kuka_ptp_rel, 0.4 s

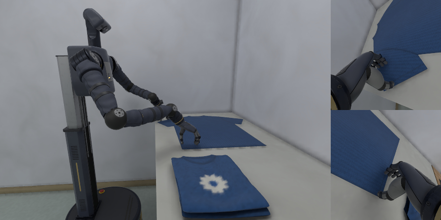R joints 32 32 -50 90 19 -62 46, 585 -183 37, 0 0 -100, 100 1 0, 60, tips 15 9 124, 21 84 126, 4 84 125, -12 85 122, -28 87 109. L joints 23 53 -56 111 11 -78 89, 468 301 37, 0 0 -100, -85 -53 0, 60, tips 15 -9 124, 21 -84 126, 4 -84 125, -12 -85 122, -27 -87 109. Torso joints 803. Base. Camera 408 -1102 447, 5 97 -23, 100 -5 -2

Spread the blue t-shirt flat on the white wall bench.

R: PTP_REL {A1 -0.18, A2 -0.49, A3 -0.13, A4 -1.24, A5 -0.38, A6 0.97, A7 -0.10}
L: PTP_REL {A1 -0.28, A2 -0.45, A3 -0.13, A4 -1.19, A5 -0.48, A6 0.92, A7 0.00}
L: GRIP(60.5)
